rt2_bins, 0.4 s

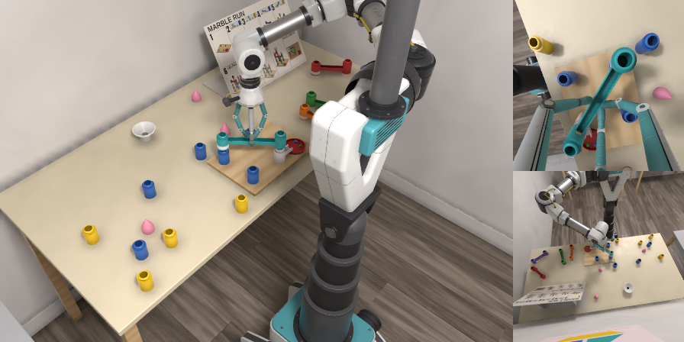R 449 -149 862, -6 5 -100, 69 -72 -7, 15, tips 0 -20 200, 6 9 197, -4 9 197. Base. Camera -320 688 1873, 47 -52 -71, -75 -67 0

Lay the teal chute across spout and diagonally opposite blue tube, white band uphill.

0 128 127 118 127 129 129 255 128 128 128 128 128 128 128 128 128 128 128 128
